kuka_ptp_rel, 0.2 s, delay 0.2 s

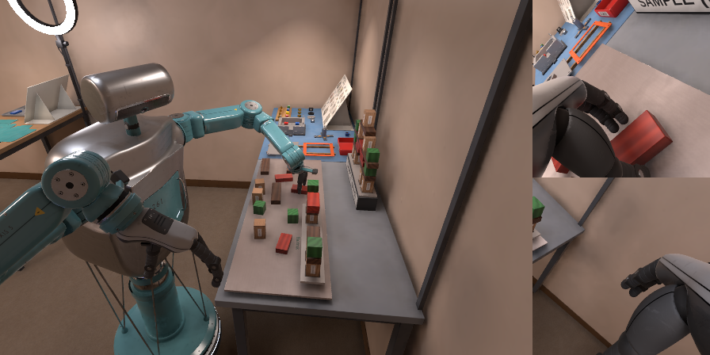R joints 129 80 -79 113 95 -89 23, 453 -371 332, 0 0 -100, 98 20 0, 96, tips 15 -12 123, 21 106 124, 4 106 125. L joints 102 54 -111 95 61 -95 134, 520 426 24, 0 1 -100, -2 -100 -1, 54, tips 15 -12 124, 22 -81 126, 4 -81 126. Torso joints 228. Base. Camera 699 -674 729, -25 82 -51, 96 28 -3

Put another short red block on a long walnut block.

L: PTP_REL {A1 -0.03, A2 -0.04, A3 0.01, A4 -0.06, A5 0.00, A6 0.01, A7 -0.02}
L: GRIP(51.7)
L: SET_thumb({thumb_x 0.0, thumb_y -3.0, thumb_z 0.0})
L: SET_index({index_x 0.0, index_y 2.9, index_z 0.0})
L: SET_middle({middle_x 0.0, middle_y 3.0, middle_z 0.0})
